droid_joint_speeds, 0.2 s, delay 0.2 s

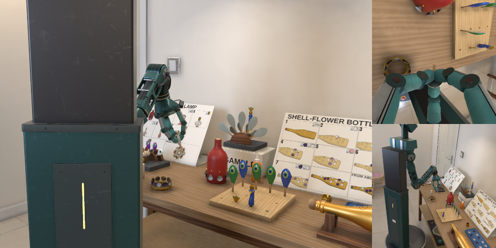R joints 29 7 129 2 -111 130, 329 -215 186, -27 -39 -88, -91 -20 36, 2, tips 0 -7 150, 6 4 151, -12 7 152. Torso joints 693. Base. Camera -835 -166 424, 99 -7 -16, -6 -100 2

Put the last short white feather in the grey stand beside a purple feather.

[-0.88, 0.32, -0.70, -0.57, -0.03, 0.58, 1.00, 0.000, 0.000, 0.000, 0.000, 0.000, 0.000, 0.000, 0.000, 0.000, 0.000, 0.000, 0.000, 0.00]
